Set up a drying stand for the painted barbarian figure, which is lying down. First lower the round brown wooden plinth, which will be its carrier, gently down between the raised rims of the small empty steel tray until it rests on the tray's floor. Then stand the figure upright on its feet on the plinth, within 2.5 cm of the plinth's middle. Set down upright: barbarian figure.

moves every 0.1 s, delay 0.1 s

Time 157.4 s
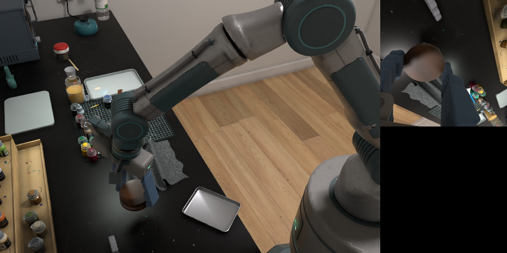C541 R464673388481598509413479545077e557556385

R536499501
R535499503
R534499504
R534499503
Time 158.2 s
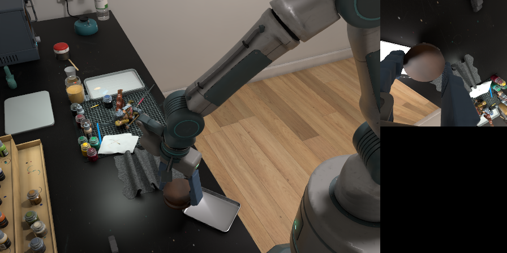C541 R491673390481598509413479545077e575545386

R530503501
R528505501
R526507502
R520510501500500500500
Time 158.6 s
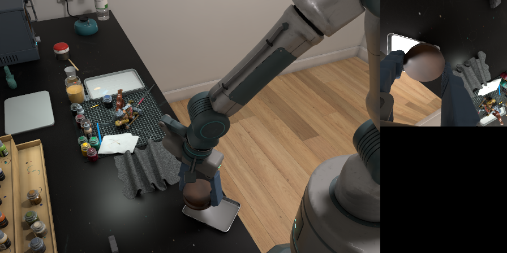C541 R503675390481598509413479545077e581543386

R513513501
R507513500
R505511500
R503506500
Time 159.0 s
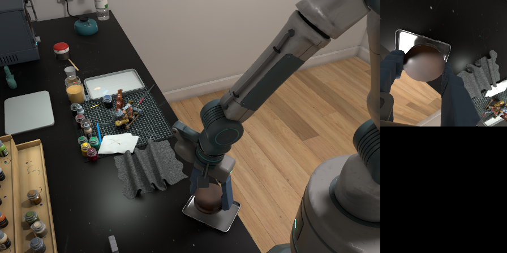C541 R507680390481598509413479545077e579543386

hold
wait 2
R501499500
R501501500
R501503500
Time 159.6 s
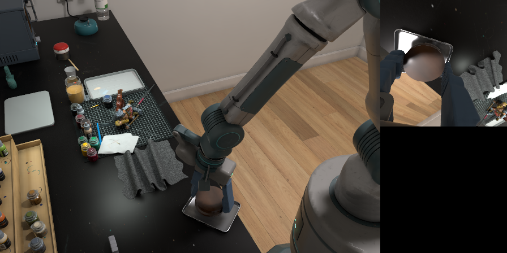C541 R508682390481598509413479545077e578544386

R501504500
R501504500
R501503500
R501503500
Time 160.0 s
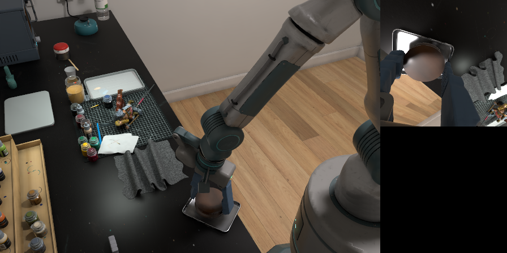C541 R508684390481598509413479545077e577544386

R502503500
R502503500
R501502500
R501502500
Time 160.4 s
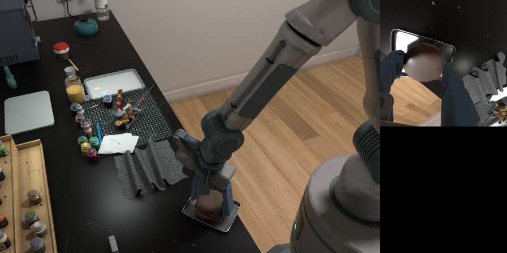C541 R508686390481598509413479545077e575545386

R501502500
hold
R501500500
R501500500
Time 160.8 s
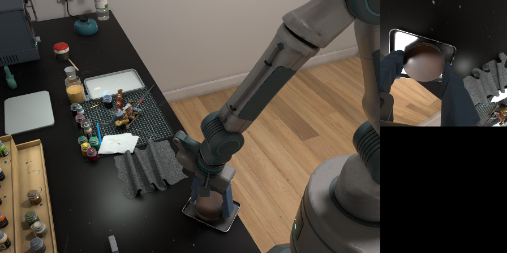C541 R508687390481598509413479545077e575545386

R501501500
R501501500
R501501500
hold
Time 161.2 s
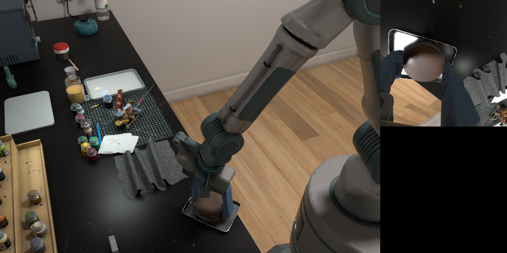C541 R508687390481598509413479545077e574546386

R501500500
R501500500
R502501500
hold
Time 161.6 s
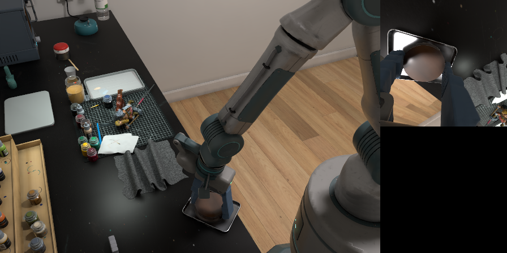C541 R508688390481598509413479545077e573546386

R501499500
hold
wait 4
R501498501500500500514
hold
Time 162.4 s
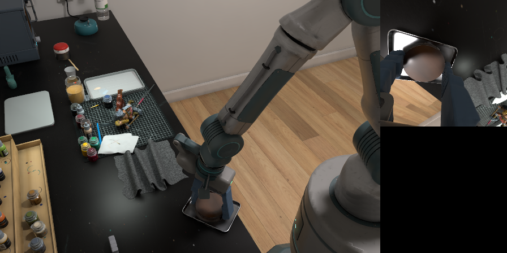C541 R508688390482598509413479545077e573546386

R500499501500500501507
R500499501
hold
R500499502
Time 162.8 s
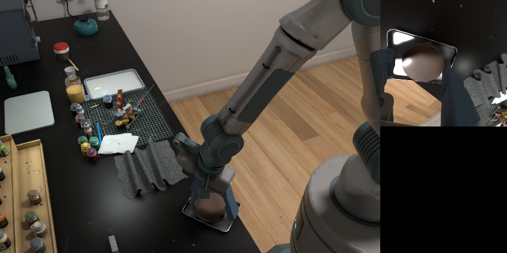C541 R508688390481598509413479545084e573546386

hold
R500498501
R501496500
R501493500
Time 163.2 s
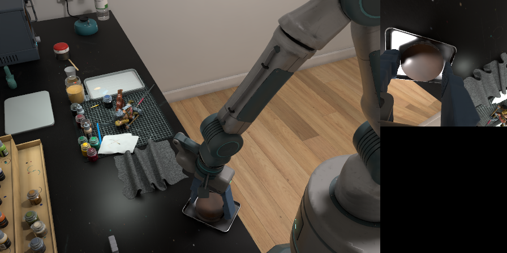C541 R507688390481598509413479545084e573546386

R500490500
R500485500
R501481500
R502477500
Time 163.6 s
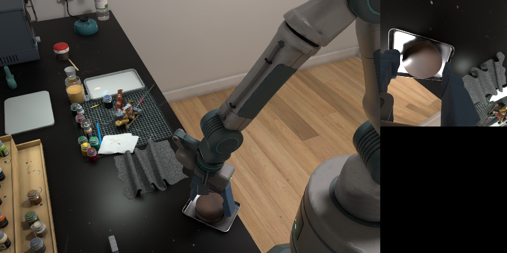C541 R507684390481598509413479545084e578544386

R501475500
R500476500
R500480500
R501486500
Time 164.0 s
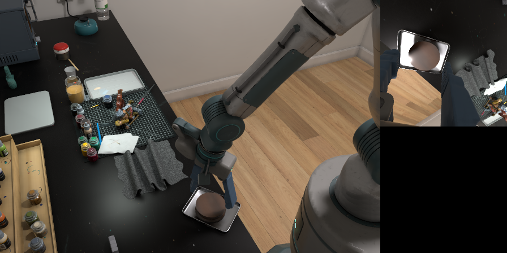C541 R507675390481598509413479545084e585541387

hold
hold
hold
hold
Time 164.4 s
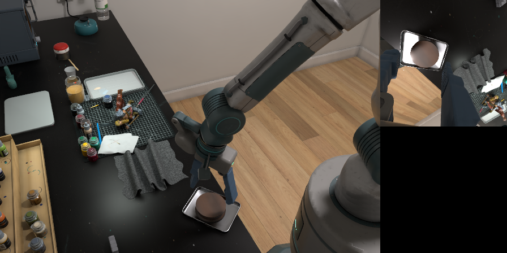C541 R507672390481598509413479545084e586541387

R499499503500498500500
R497498507501495499500
R495497512501491499500
R493497514501488499500
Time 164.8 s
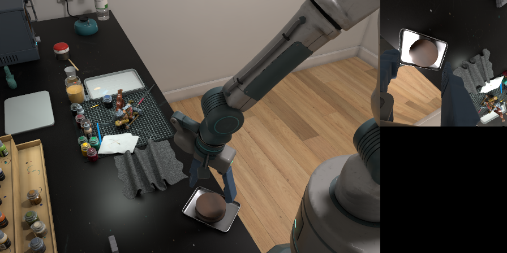C541 R506672392481598509411479541084e585541387

R491497518500486500500
R490497521501484499500
R490496523501482499500
R489496523501481499500
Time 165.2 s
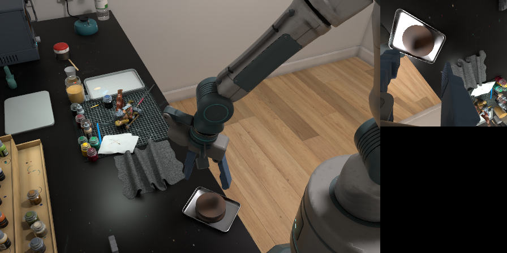C541 R502671400481598505404481519084e583542391

R489496523501481499500
R489496523502482499497
R489496522502482499500
R489496522501482499500
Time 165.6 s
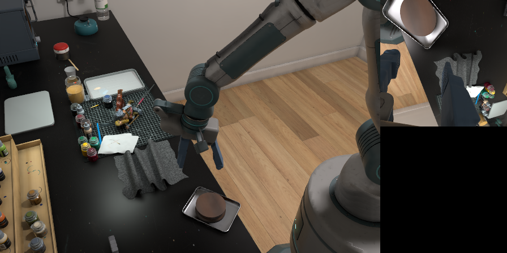C541 R498670408482598502402482496081e579544395

R489495523501481499500
R489496524501481499500
R489497524502482499500
R489498524502482499500
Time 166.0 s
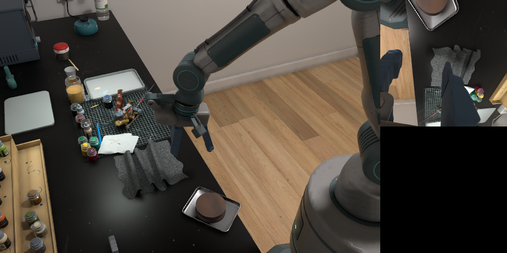C541 R493669418484599499406484471081e575546400

R489497523501482499500
R490496523501482499500
R489496523501482499500
R489497523501482499500
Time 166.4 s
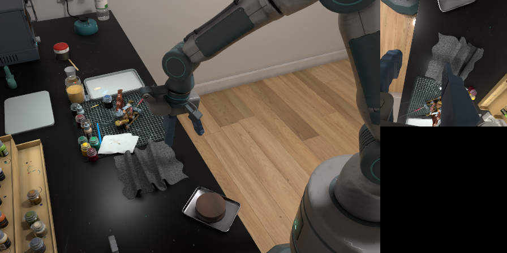C541 R488668427486599497416486448081e570549404

R489497523501482499500
R489496523502482499500
R490495523502482499500
R490495522501481499500
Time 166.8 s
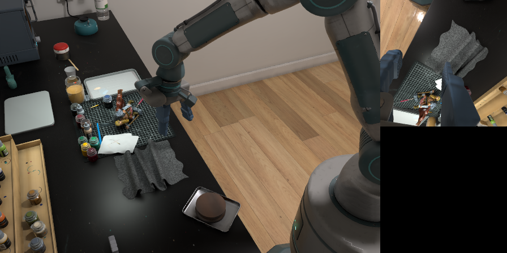C541 R483667436489599495432488428081e565553409

R490496522501481499500
R489496522501482499497
R489497522501482499500
R489496523501482499500
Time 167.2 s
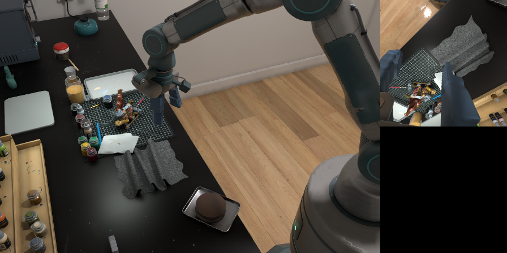C541 R479666445492599493452490413078e560558415

R490497523502482499500
R490497523502482499500
R490497524502482499500
R489497524501482499500
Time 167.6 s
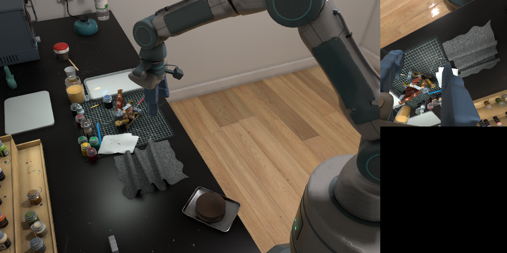C541 R474665455496600493476492403078e554564420

R489497523501482499500
R490497522501482499500
R491497520501484499500
R493497517501487499500
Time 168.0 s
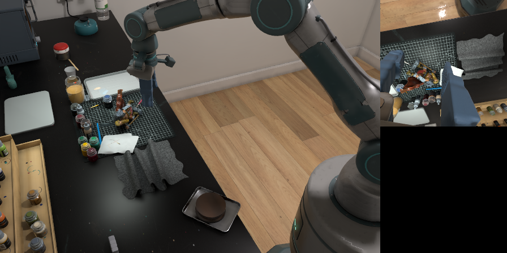C541 R470664464499600494501494400078e549571425

R495498512501490499500
R497498508501493500500
R498498504
R500499501
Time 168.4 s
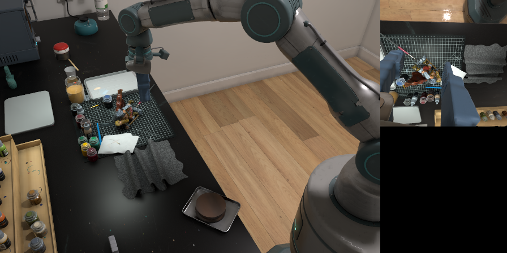C541 R467664469500600494514494401078e547575427

hold
hold
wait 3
R500498498500499500500
hold
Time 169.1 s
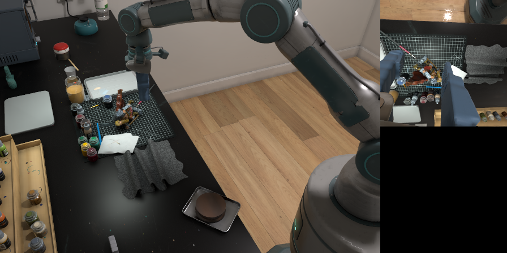C541 R467664470500600495514495401078e547575427

hold
R501499499
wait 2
R500499499500498500500
R499499499500496500500
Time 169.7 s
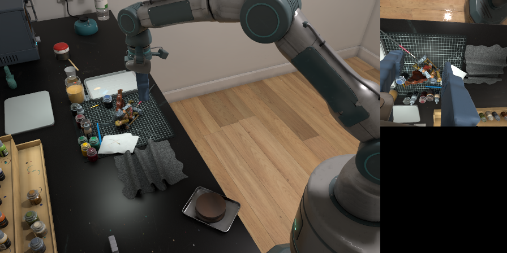C541 R467664469500600494515494401078e547575427

R497498499500493500500
R496497499501490500500
R495498499501487500500
R494498499500485500500
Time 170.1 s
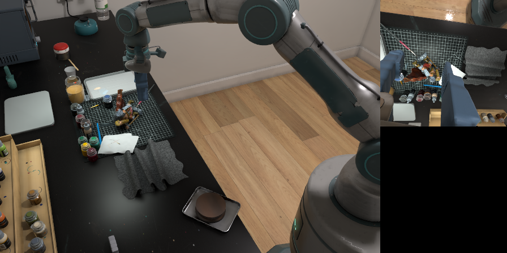C541 R466664469501600495526495404078e545577427

R494498500500484500500
R494498499500483500500
R494498499500483501500
R494497499500483501500
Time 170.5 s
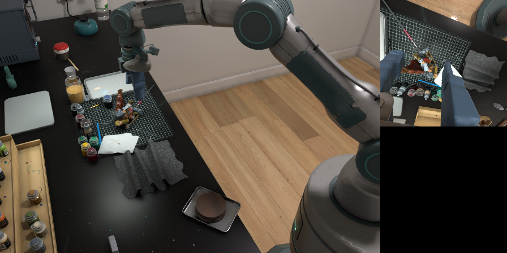C541 R463663469502600495547495412078e543580427

R494498499500484500500
R493498499500484500500
R492498500500484500500
R493497500501484500500
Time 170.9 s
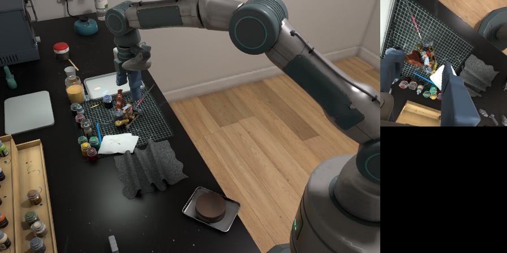C541 R460663469503600496566495425078e540583428

R494498499501483500500
R494497499500483500500
R494497499500484500500
R494498499500484500500
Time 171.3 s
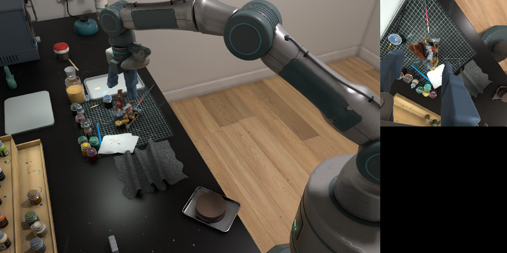C541 R457662469504600497582495442078e538587428

R495497499500486500500
R496498500500488500500
R497498500500491501500
R498498499500494501500
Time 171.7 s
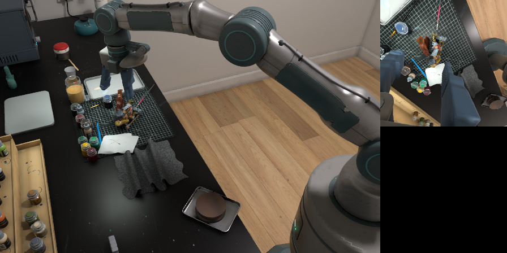C541 R454662469505600498591495459078e536590428

R500498499500497500500
hold
hold
R501499499
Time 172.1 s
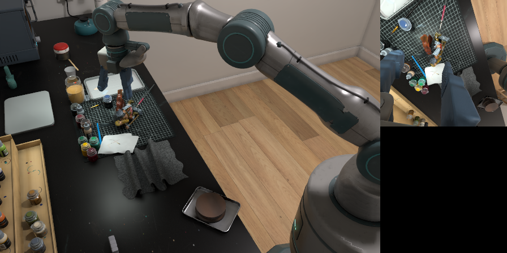C541 R454662469505600498593495462078e536591428

hold
R501500499501500500500
R500501498503500500500
R500503496505500499497
R500505494506501497500
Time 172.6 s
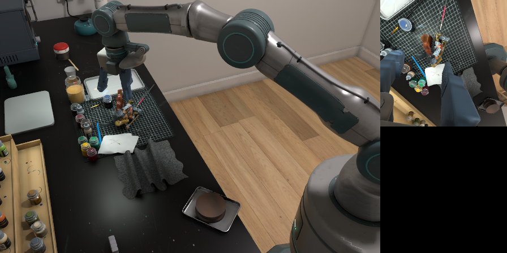C541 R453663469505600501592496462076e536590427

R499507493508501496500
R497509492510501496500
R497510491512501495500
R497510490512501495500
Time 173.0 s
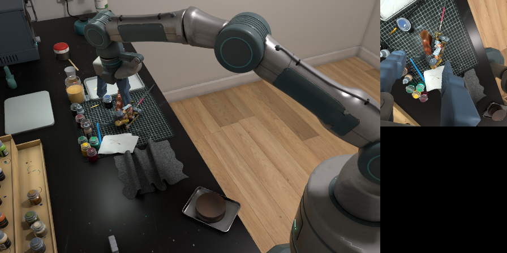C541 R452667466511598514592495460075e533591422

R497510491512501495500
R497510492512501495497
R497509492511501495500
R499508493509501496500
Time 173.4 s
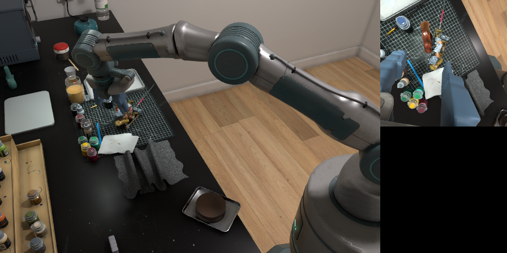C541 R450671463518594529591495458072e528595416

R500506494507501497500
R501504496506501498500
hold
R501500499502500499500
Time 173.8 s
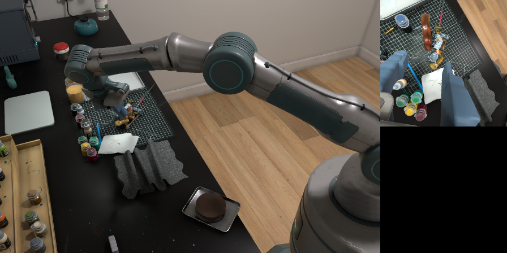C541 R450673461522591536590496456072e526597412

hold
R501499500500500500500
hold
hold
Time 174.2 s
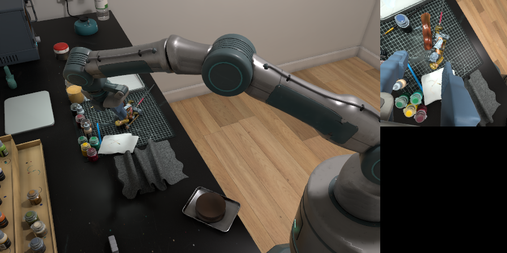C541 R450674461522590537590496456072e526598412

R502500500
R502502501
R502504501
R502504502
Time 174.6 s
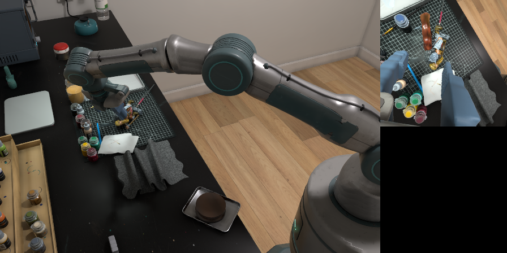C541 R450675461522590536590496456072e526598413

R502504502
R502504503
R503505502
R503504502
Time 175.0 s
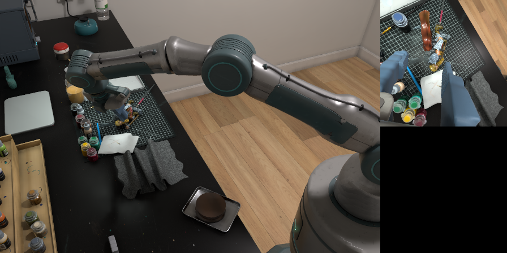C541 R450677462522590536590496456072e526599413

R503504502
R503504503
R503505502
R503504502
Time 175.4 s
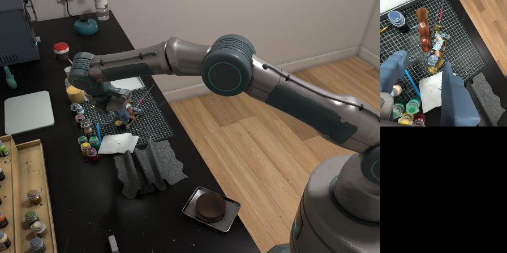C541 R451679463522590536590496456072e526599414

R502504502
R502504503
R502504503
R503504502
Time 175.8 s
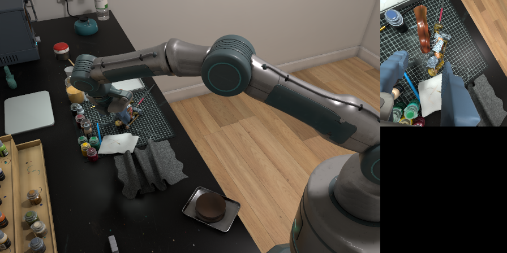C541 R451681465522590536590496456072e526600414

R503505502
R502505502
R502504502
R502504502
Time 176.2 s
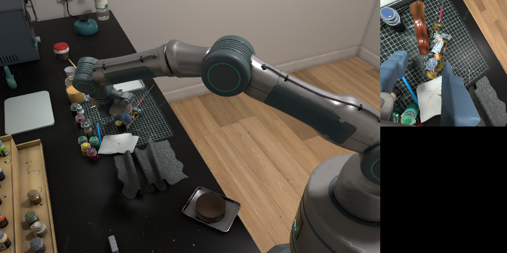C541 R452684465522590536590496456072e526600415

R503504502
R503504502
R502503501
R502504501
